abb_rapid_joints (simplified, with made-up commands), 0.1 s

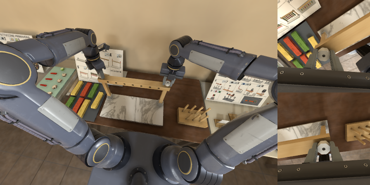R joints 1 27 37 94 -33 79 -130, 431 -94 278, 0 0 -100, -10 -100 0, 30. L joints -17 12 -23 94 -17 72 141, 431 305 281, 1 2 -100, -62 -79 -2, 30. Torso joints 529. Base. Camera 43 12 731, 55 9 -83, 16 -99 0
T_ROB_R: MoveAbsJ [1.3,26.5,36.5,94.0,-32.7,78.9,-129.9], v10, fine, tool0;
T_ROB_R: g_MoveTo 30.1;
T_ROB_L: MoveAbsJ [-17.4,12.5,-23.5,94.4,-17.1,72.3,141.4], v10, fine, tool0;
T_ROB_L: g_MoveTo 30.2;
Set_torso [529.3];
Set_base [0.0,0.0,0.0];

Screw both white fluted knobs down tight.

T_ROB_R: MoveAbsJ [-2.1,25.3,31.7,94.3,-30.8,77.5,-107.3], v200, fine, tool0;
T_ROB_R: g_MoveTo 17.8;
T_ROB_L: MoveAbsJ [-14.7,12.3,-20.5,94.3,-17.5,72.6,117.4], v150, fine, tool0;
T_ROB_L: g_MoveTo 17.8;
Set_base [0.0,0.1,0.0];
